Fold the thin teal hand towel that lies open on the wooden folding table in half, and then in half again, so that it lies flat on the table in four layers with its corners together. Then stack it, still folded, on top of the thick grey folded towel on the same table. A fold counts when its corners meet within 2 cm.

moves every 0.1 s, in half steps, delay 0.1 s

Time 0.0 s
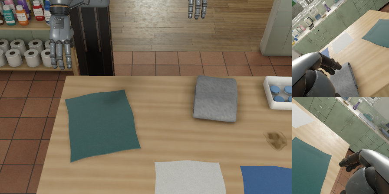C546 R432679473500600500501500400096t517487622i529606624m506607625r482607621e350648531 L543664528500600501499499600096t517513622i529394623m506393625r482393621e547676618

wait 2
R504502501501500496500
R513506504501500490500
R523510505503502483500e493510501
R530512507504502476500e494512500
R537512511505504469500e490514501
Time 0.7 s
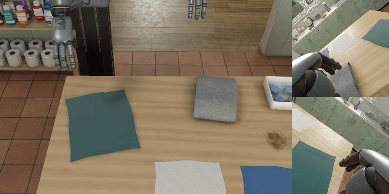C546 R436680474510600502500502400096t517487622i529606624m506607625r482607621e350650531 L544664528500600501499499600096t517513622i529394623m506393625r482393621e547676618

R544512515507506462500e486518503
R551512519511506455500e487524502
R557508525515508448500e487528502
R558500529521512442500e484534502
R560494534528514435500e484538504
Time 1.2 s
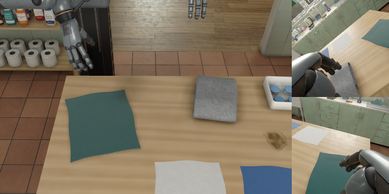C546 R451683480549586511497514401096t517487622i529606623m506607625r482607621e347655531 L544664528500600501499499600096t517513622i529394623m506393625r482393621e547676617

R558484535533516429500e479536507
R553474535540518425500e480542509
R544460532548520420500e477544511
R534450528555522416500e479544513
R519442521563524413500e475550517
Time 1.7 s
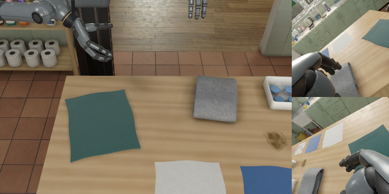C546 R467673490594528520503552415096t517487622i529606623m506607625r482607621e341665533 L544664528500600501499499600096t517513622i529394623m506393625r482393621e547676618

R500438511571524410500e475552520
R482436499580524408500e475552523
R462438485584522406500e475552526
R440448472588522402500e475552528
R423464461590522400500e475550531
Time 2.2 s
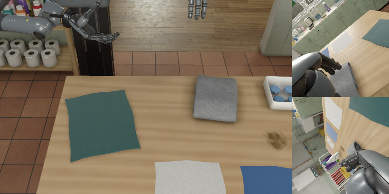C546 R463653488581443484549579463096t517487622i529606623m506607625r482607621e335678538 L544664528500600501499499600096t517513622i529394623m506393625r482393621e547676618

R405482451591520396500e478554534
R391504443590522395500e480554537
R384516444584522395500e485550535
R379530440578524395500e490542530
R378538436571532396500e499534521
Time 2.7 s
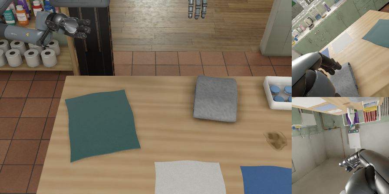C546 R432652471504444417599516494096t517487622i529606623m506607625r482607621e328691547 L543664528500600500499500600096t517513622i529394623m506393625r482393621e547676618

R382542434563538402500e511524508
R391546434559544409500e523514494 L500500500
R405546434557548422500e535504479
R426544438558546436500e548494466
R452544449558540447500e553486463
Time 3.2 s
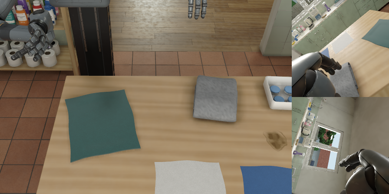C546 R400667452450519415572454448096t517487622i529606623m506607625r482607621e332696548 L543664528500600500499500600096t517513622i529394623m506393625r482393621e547676618

R476542462556532457500e555480461
R496540476556524463500e554478466
R508540486555516464500e549476470
R517540494552510467500e544478476
R523540503549508467500e538480479
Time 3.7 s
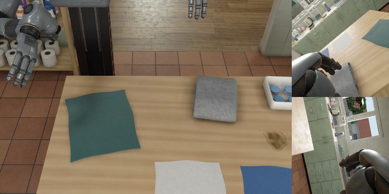C546 R396681445452575455539472412096t517487622i529606623m506607625r482607621e346691539 L544663528500600500499500600096t517513622i529394623m506393625r482393621e547676618

R528538511546506467500e534482483
R531532517544504470500e530484487
R531528520541502473500e524486490
R530524521537500474500e520488491
R530518521531500477500e517492494
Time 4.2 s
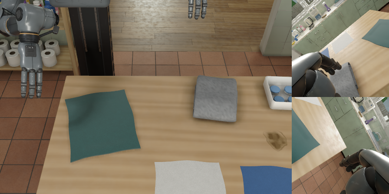C546 R405692451475597494532503405096t517487622i529606623m506607625r482607621e355686535 L543664528500600501499500600096t517513622i529394623m506393625r482393621e547676618

R527512521528500480500e517492494
R523510520524500484500e514494497
R518508515518500487500e508494497
R514504511514500489500
R510502510510500493500
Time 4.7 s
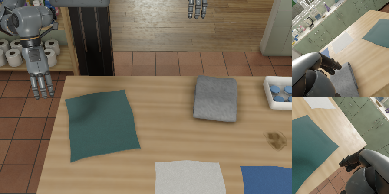C546 R412695457490598517533519408096t517487622i529606623m506607625r482607621e359684533 L544664528500600500499500600096t517513622i529394623m506393625r482393621e547676618

R506500506506500497500
hold
hold
L496502499m500501500r500501500
Rt500502501i500499500m500499500r500498500 L479510482503498500500t500498501i500501501r500502500
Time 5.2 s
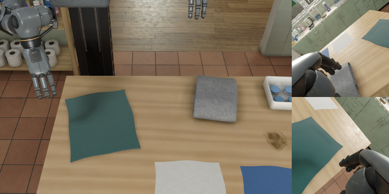C546 R413695458492598521534522409096t517487622i529606623m506607625r482607621e360684533 L543664528500600500499500600096t517513622i529394623m506393625r482393621e547676618

Rt500509503i500495502m500497501r500495500 L459520465506496500500t500491503i500505502m500503501r500505500
Rt500504501i500496501m500495500 L439530448506496500500t500496501i500504501m500504500
Rt500510502i499489502m500494500r500495500 L426538438506496500500t500491502i499508502r500505500
Rt500501500i500497500m500500499r500498500 L423540435507494501500t500499500i500502500m500500499r500502500
Rt500503500i500497500m500496500r500495500 L422540434507494501500t500497500i500504500m500505500r500505500
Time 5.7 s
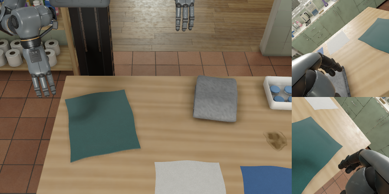C546 R413695458492598521534522409086t517496624i528597626m506601625r483601621e360684533 L529671516500600506496494600089t517504624i528401625m506398625r483400621e548668613

Rm500495500 L422540434506496500500i500502499
Rt500503499i500497499r500495500 L422540434506494500500t500497499i500503499m500505500r500505500
Rt500503500i500497500m500495500r500495500 L425538437506494503500t500497500i500504500m500505500r500504500
Rt500504500i500496500m500495500r500495500 L426538438506494503500t500496500i500505500m500505500r500505500e433342445
Rt500505500i500495500m500495500r500495500 L427536437504494501500t500495500i500505500m500505500r500505500e410356431
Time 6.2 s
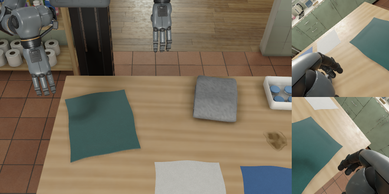C546 R413695458492598521534522409079t517499624i528594625m506595625r483594621e360684533 L508682498499599514491486599079t517501624i528406625m506404625r483406621e544638601

Rm500495500r500495500 L422538434506494503500i500505500m500505500r500505500e402396414
Rt499504500i500496500m500495500r500496500 L420540433506494503500t500496500i500504500m500505500r500505500e416448409
Rt499504500i500495500m500495500r500495500 L423540435506494503500t500496500i500505500m500505500r500505500e437490410
Rt500502500i500499500m500499500 L435534447503496503500t500496500m500505500e460512427
R501500501499498499500t501512500i500494500m500497500r500498500 L450526459501498501500t500490500i500505500m500503500e474520446
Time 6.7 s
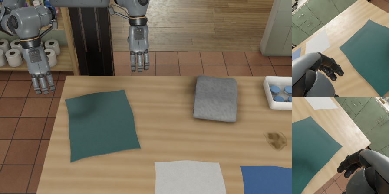C546 R413695458492598521534522408064t517506624i527586625m506588625r484586621e360684533 L488692481498598521485479597064t517494624i527414625m506412625r484414621e521615578

Rt500501500i500499500m500498500 L472512478500498503500t499499500i500501500e487516470
R499498501500500500500t500505500i500496500m500497500 Lt499500500i500499500m500501500e499506493
Rt500497500i500501500m500499500 Lt500503500
Rt500498500 L501500501
hold
